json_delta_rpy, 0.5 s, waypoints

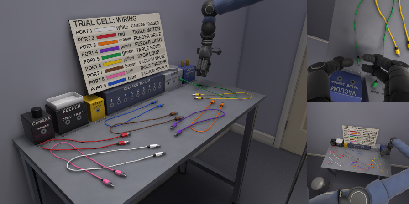R 539 -803 70, 0 0 -100, 13 99 0, 20, tips 0 -22 159, 15 21 160, -15 20 160. Camera 329 552 505, 33 -85 -41, -93 -36 0

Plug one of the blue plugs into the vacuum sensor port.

{"arm": {"position": {"x": -16.5, "y": -11.0, "z": -8.9}, "rotation": {"roll": -0.1, "pitch": -0.1, "yaw": 0.2}, "grip": 0.14, "thumb": {"thumb_x": 0.0, "thumb_y": -0.4, "thumb_z": -0.6}, "index": {"index_x": 0.0, "index_y": 0.0, "index_z": -0.1}, "middle": {"middle_x": 0.0, "middle_y": -0.1, "middle_z": 0.1}}}
